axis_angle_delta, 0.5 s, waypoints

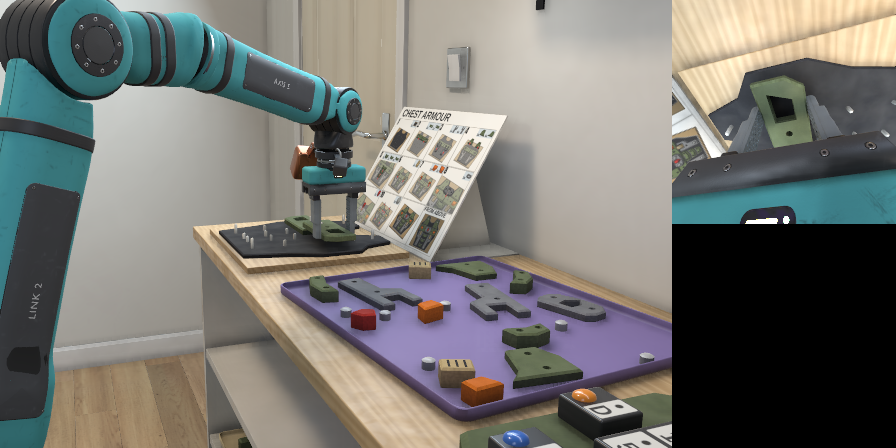R 548 527 51, 0 1 -100, -97 -23 0, 56. Base. Camera 372 -739 333, 14 97 -21, 99 -14 0

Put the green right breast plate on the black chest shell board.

position: 0.0 0.0 -1.4; gripper: 4.6
base: 0.0 0.1 0.0
